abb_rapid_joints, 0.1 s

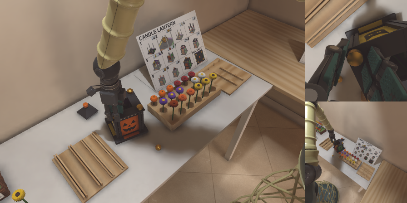R joints 120 -3 -6 99 18 -22 -14, 744 -248 173, 0 0 -100, -5 -100 0, 33. Torso joints 842. Base. Camera 502 324 878, 11 -68 -73, -99 -16 0
MoveAbsJ [120.0,-3.2,-5.9,99.2,18.1,-22.0,-14.2], vmax, fine, tool0;
g_MoveTo 33.3;
Set_torso [841.5];
Set_base [0.0,0.0,0.0];

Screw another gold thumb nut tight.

MoveAbsJ [120.1,0.2,-2.8,99.1,6.6,-21.3,-30.9], vmax, fine, tool0;
